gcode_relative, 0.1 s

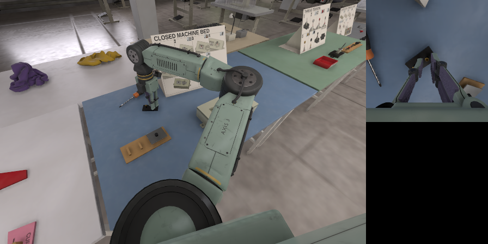R 743 17 38, 0 0 -100, -75 -66 0, 18. Base. Head -13 51. Camera 230 -18 492, 62 -15 -77, -23 -97 0

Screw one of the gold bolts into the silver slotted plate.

G4 P0
